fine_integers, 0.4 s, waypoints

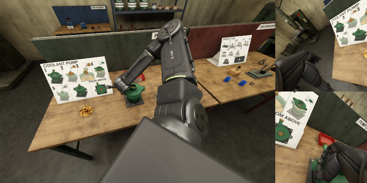R 435 -372 118, 18 2 -98, 46 -89 7, 13, tips 14 22 90, 14 58 92, 5 37 62, -8 34 56, -18 33 50. L 561 104 304, 0 0 -100, -100 0 0, 81, tips 13 10 103, 18 -89 104, 3 -90 105, -11 -90 102, -24 -88 86. Base. Head -56 48. Camera 101 -64 598, 38 -56 -74, -83 -57 0
43514,-37157,11792,30142,7413,2748,1294,1422,2201,9013,1404,5829,9167,533,3681,6229,-807,3385,5563,-1755,3305,4974,56122,10431,30378,22204,-22192,-47,8060,1264,1034,10330,1775,-8906,10425,332,-8956,10524,-1056,-9010,10210,-2368,-8789,8573,0,0,0,-9703,8300

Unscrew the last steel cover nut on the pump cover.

43388,-37238,11822,30225,6888,2876,672,1468,2591,9024,1504,5329,9167,533,3684,6241,-843,3338,5535,-1767,3308,4981,55884,10262,30522,22210,-22207,-54,8060,1264,1034,10330,1775,-8906,10425,332,-8956,10524,-1056,-9010,10210,-2368,-8789,8573,-8,4,3,-9685,8296
